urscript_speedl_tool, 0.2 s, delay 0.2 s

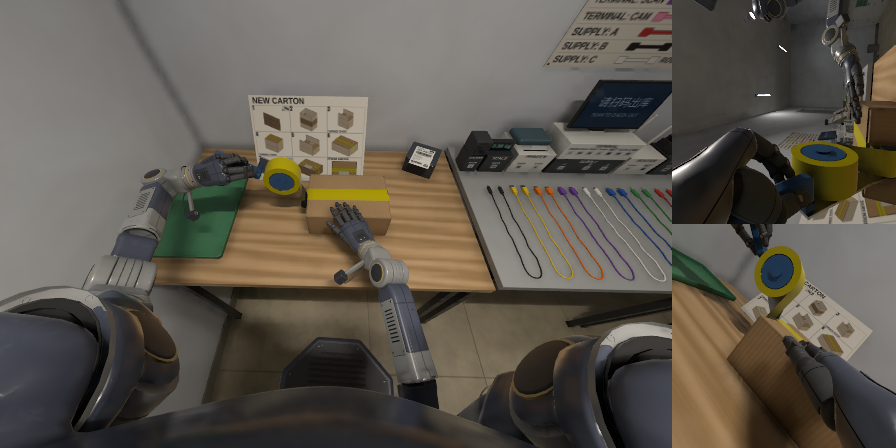R 30 618 363, -17 89 41, -36 -45 82, 29, tips 56 104 74, 26 143 97, 4 153 102, -18 145 98, -40 123 85. L -246 453 490, 73 30 61, -65 59 49, 14, tips 28 -25 125, 22 -58 125, 7 -49 120, -11 -39 115, -26 -32 95. Base. Head 3 56. Camera 1435, 0 83 56, 100 0 0

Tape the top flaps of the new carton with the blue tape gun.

speedl(in_tool([0.001, 0.001, 0.000, 0.00, 0.00, 0.00]), a=5) # right
rq_move(217) # right
set_thumb([0.000, 0.000, 0.000]) # right
set_index([0.003, -0.006, 0.005]) # right
set_middle([0.007, 0.000, 0.000]) # right
set_ring([0.002, 0.004, -0.006]) # right
set_little([0.001, -0.004, 0.009]) # right
speedl(in_tool([0.020, 0.011, 0.011, 0.00, 0.00, 0.00]), a=5) # left
rq_move(255) # left
set_thumb([0.000, 0.000, 0.000]) # left
set_index([0.000, 0.000, 0.000]) # left
set_middle([0.000, 0.000, 0.000]) # left
set_ring([0.000, 0.000, 0.000]) # left
set_little([0.000, 0.000, 0.000]) # left
set_base([0.000, 0.000, 0.00])
set_head([0.00, 0.00])
